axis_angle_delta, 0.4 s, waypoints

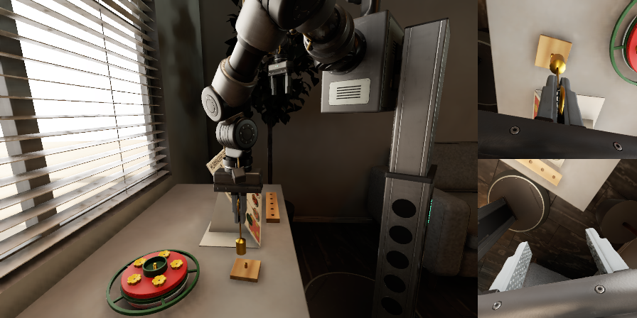R 387 27 496, 0 0 -100, 99 -15 0, 70. L 154 561 156, 0 -1 -100, 85 53 0, 4. Base. Camera -202 927 410, 68 -70 -20, -72 -69 -3

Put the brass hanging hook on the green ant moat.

right position: 0.1 0.0 0.0
left position: 9.9 13.0 1.2; rotation: 0.01 0.00 1.00 21.4; gripper: 0.0
base: 0.0 0.0 0.0
